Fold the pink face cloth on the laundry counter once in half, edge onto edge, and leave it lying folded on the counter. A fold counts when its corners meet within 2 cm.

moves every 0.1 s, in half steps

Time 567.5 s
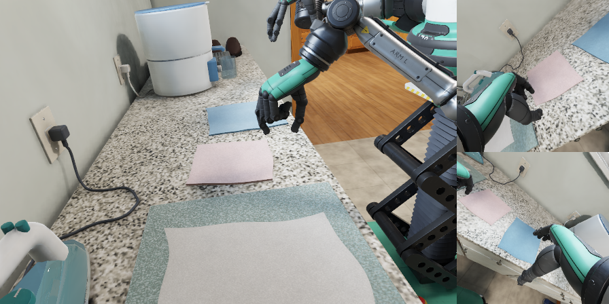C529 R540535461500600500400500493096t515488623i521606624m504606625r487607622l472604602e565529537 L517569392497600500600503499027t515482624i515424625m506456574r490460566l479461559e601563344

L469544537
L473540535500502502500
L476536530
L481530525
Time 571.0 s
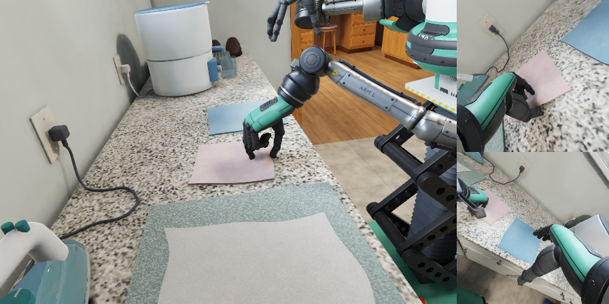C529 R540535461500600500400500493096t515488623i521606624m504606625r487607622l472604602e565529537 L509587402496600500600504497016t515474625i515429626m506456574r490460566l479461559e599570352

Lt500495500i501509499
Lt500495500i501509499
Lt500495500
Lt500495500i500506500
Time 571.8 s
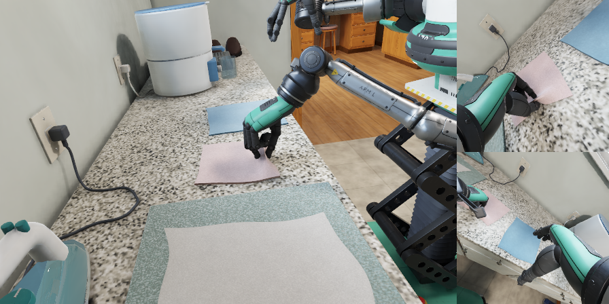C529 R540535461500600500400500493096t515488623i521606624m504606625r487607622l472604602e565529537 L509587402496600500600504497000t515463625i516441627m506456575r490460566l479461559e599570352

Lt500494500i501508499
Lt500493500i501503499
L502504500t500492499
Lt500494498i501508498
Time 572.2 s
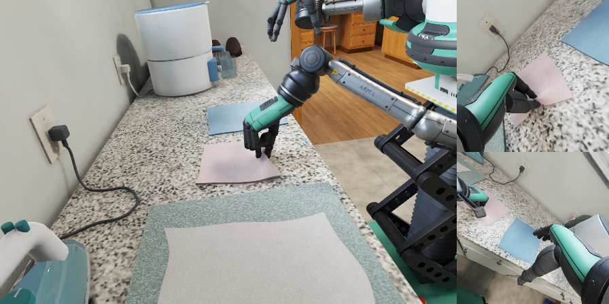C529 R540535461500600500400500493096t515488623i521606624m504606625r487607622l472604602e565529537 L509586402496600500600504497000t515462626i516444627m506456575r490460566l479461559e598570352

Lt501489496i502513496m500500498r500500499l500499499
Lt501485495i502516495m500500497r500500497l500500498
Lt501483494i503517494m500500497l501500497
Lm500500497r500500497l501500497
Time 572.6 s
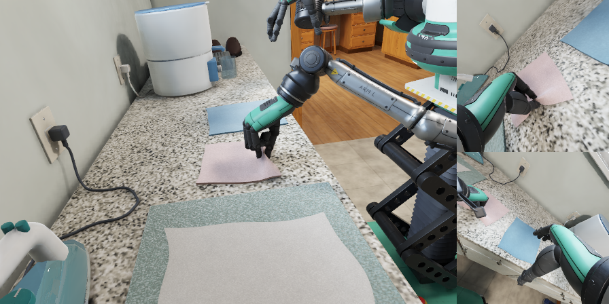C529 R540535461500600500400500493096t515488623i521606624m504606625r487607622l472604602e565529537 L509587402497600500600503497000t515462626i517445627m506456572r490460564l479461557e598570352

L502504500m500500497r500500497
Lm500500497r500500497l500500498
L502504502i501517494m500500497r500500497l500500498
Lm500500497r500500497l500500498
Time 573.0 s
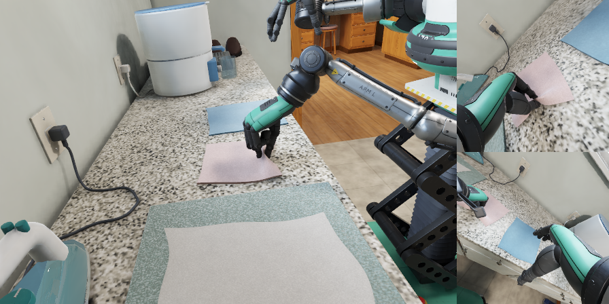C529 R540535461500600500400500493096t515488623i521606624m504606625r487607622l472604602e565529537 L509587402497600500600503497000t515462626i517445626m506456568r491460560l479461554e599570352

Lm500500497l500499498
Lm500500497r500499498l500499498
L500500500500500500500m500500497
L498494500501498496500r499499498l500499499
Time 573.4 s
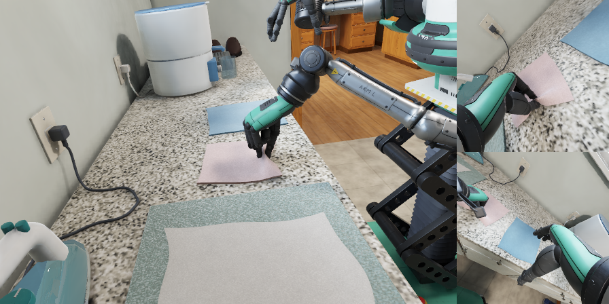C529 R540535461500600500400500493096t515488623i521606624m504606625r487607622l472604602e565529537 L509586402497600500600503497000t515463626i516446626m506456564r491460558l479460552e598570352

L492486500499494488500m500499498l500499499
L484476500500490482500r499499499
L478468501501488477500r500498499l500499499
L471466500501488475500
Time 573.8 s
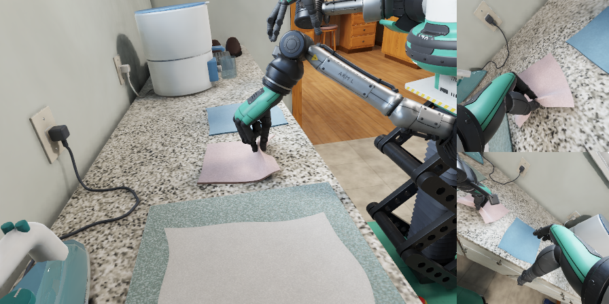C529 R540535461500600500400500493096t515488623i521606624m504606625r487607622l472604602e565529537 L506581402512599501599488505000t515463626i516446626m506455563r490458556l478458551e590566357

L465468500502486473500
L463472500503486475500
L464480502502488479500
L467486501500490484500
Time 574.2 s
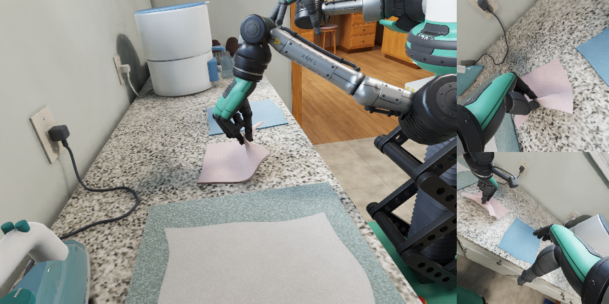C529 R540535461500600500400500493096t515488623i521606624m504606625r487607622l472604602e565529537 L498576402529596504595470514000t514463626i516446626m506455563r490458556l478458551e578557367

L475490499501492487500
L485494499503496493500
L494496501502498498500
hold
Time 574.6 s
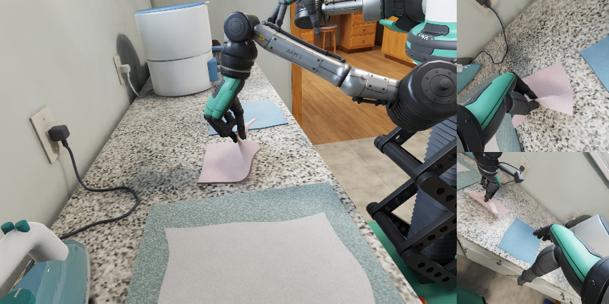C529 R540535461500600500400500493096t515488623i521606624m504606625r487607622l472604602e565529537 L496575402534594506592465516000t514462625i516446626m506455563r490458556l478458551e574552371

L500500500498500502500
hold
hold
hold
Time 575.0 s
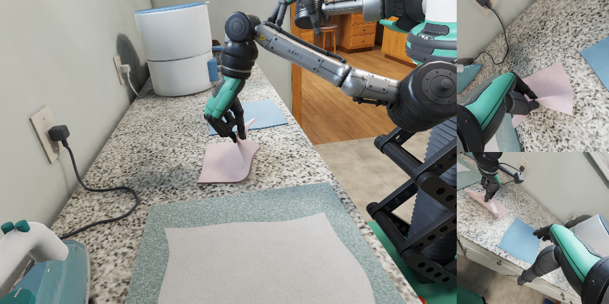C529 R540535461500600500400500493096t515488623i521606624m504606625r487607622l472604602e565529537 L496575402533594506593466516000t514462625i516446626m506455563r490458556l478458551e575552371

hold
hold
hold
hold
hold
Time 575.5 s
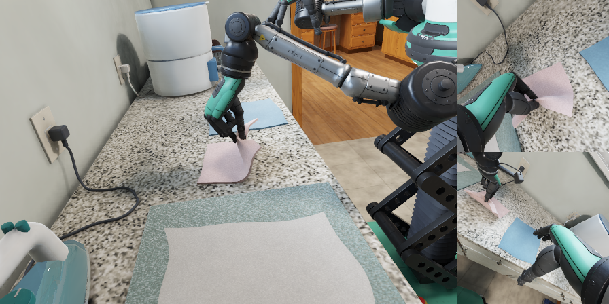C529 R540535461500600500400500493096t515488623i521606624m504606625r487607622l472604602e565529537 L496575402533594506593466516000t514462625i516446626m506455563r490458556l478458551e575552371

hold
hold
hold
hold
L500500500
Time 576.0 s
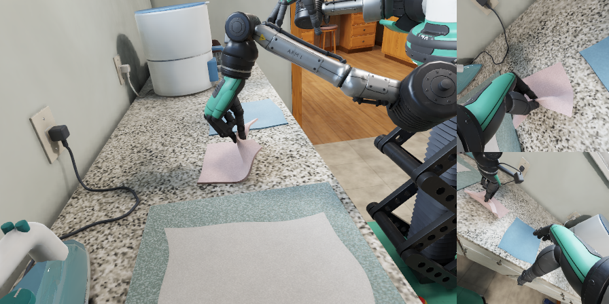C529 R540535461500600500400500493096t515488623i521606624m504606625r487607622l472604602e565529537 L496575402533594506593466516000t514462625i516446626m506455563r490458556l478458551e575552371

L490512500500498502500
L480524500499496504500
L468532503499494504500
L460532505499494504500
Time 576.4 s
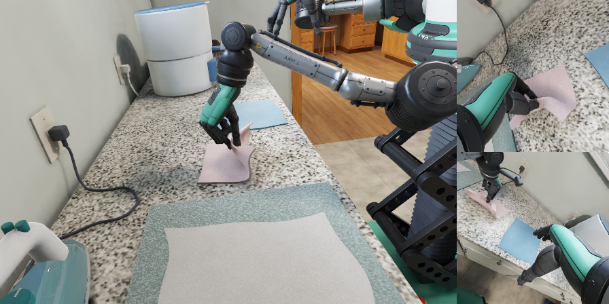C529 R540535461500600500400500493096t515488623i521606624m504606625r487607622l472604602e565529537 L491580402531595506593468519000t514462625i516446626m506455563r490458556l478458551e574552373

L456526504500494500500
L456518504
L462508502502498498500
L469504501502498498500
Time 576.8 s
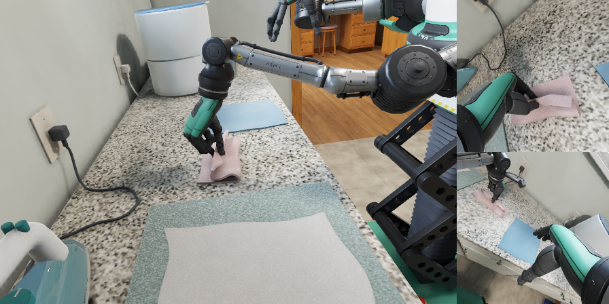C529 R540535461500600500400500493096t515488623i521606624m504606625r487607622l472604602e565529537 L482584403533594508592466521000t513462625i516446626m506455563r490458556l478458551e569546382

L484500501500500498500
L496500501
hold
hold
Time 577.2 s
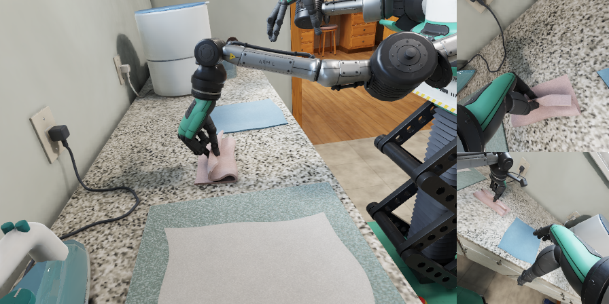C529 R540535461500600500400500493096t515488623i521606624m504606625r487607622l472604602e565529537 L480584403534594508591465521000t513462625i516446626m506455563r490458556l478458551e568542385

L500498500500500502500i503515495
Lt502492497i501507498m500501503r500500502l500501501
L498494500500500502500t502508499i499489500m500502507r500501503l501502505
L496492499501500504500t501519499i497477500m500501507r500502508l501503506
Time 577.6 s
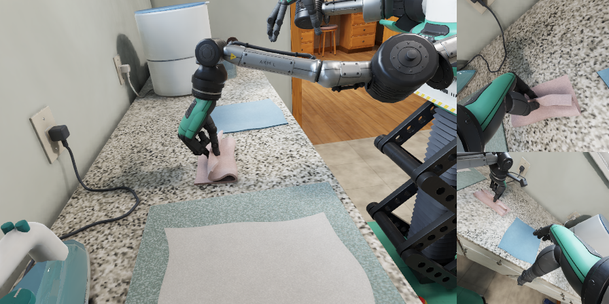C529 R540535461500600500400500493096t515488623i521606624m504606625r487607622l472604602e565529537 L480584403533594508592466521000t514463625i516445627m506456566r490458558l478459552e568543384

L494488499499502506500t501521499i498475499m500500506r500501505l501502507
L492484502497502507500t500515500i499484499m500500502
L488476503496504511500t500506500i500496499m500500502r500500502
L488466503497506515500t500501500m500500503r500500502
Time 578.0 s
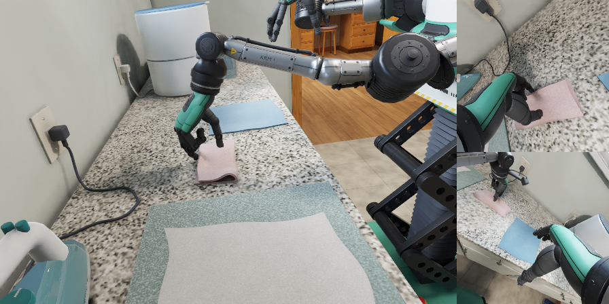C529 R540535461500600500400500493096t515488623i521606624m504606625r487607622l472604602e565529537 L478580403527596506594472520029t515483624i515422626m506457571r490459563l479461559e568543383

L495454497498508517500r500500502
L503440493496508517500r500500502
R502498500 L516430488496506517500m500500501
L527422484498506517500
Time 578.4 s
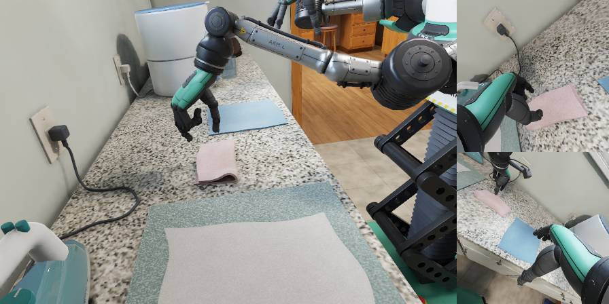C529 R540535461500600500400500493096t515488623i521606624m504606625r487607622l472604602e565529537 L477568402514599502598486515028t515483624i515423625m506457574r490459566l479461559e570545377

L543420480498508517500e520508442
L553422478498508517500
L554436476499506513500
L547452479500504508500
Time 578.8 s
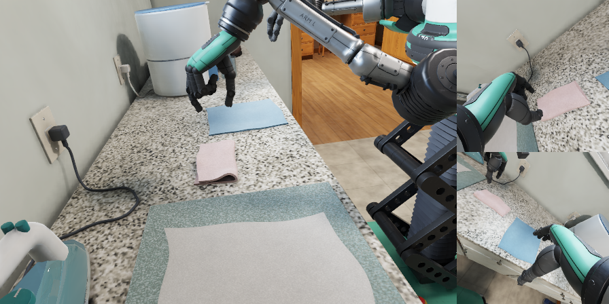C529 R540534461500600500400500493096t515488623i521606624m504606625r487607622l472604602e565529537 L487552397501600500599499510028t515483624i515423625m506457574r490459566l479461559e575547365

L528474490
L509492496500502500500
hold
L500500500
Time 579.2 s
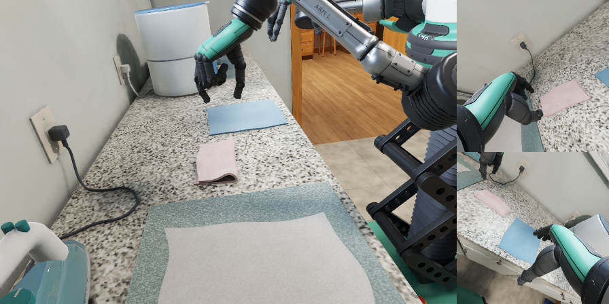C529 R540534461500600500400500493096t515488623i521606624m504606625r487607622l472604602e565529537 L490549396499600500600501509028t515483624i515423625m506457574r490459566l479461559e577548362

hold
hold
hold
hold
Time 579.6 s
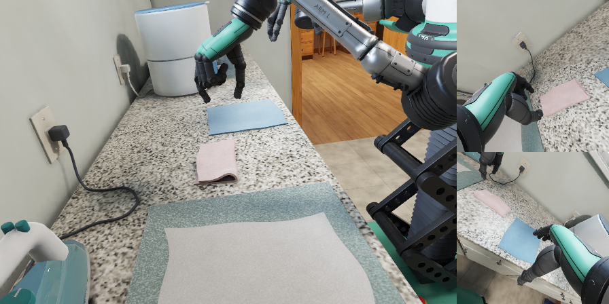C529 R540534461500600500400500493096t515488623i521606624m504606625r487607622l472604602e565529537 L491549396500600500600500509028t515483624i515423625m506457574r490459566l479461559e577547362

hold
hold
hold
hold
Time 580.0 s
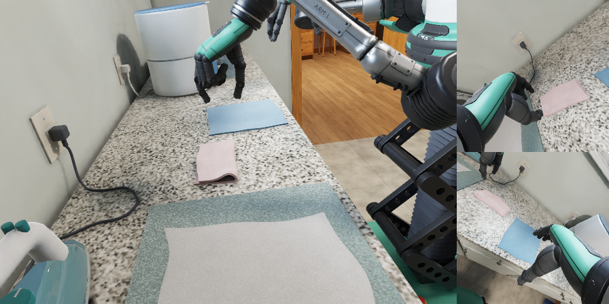C529 R540534461500600500400500493096t515488623i521606624m504606625r487607622l472604602e565529537 L491549396500600500600500509028t515483624i515423625m506457574r490459566l479461559e577547362

done
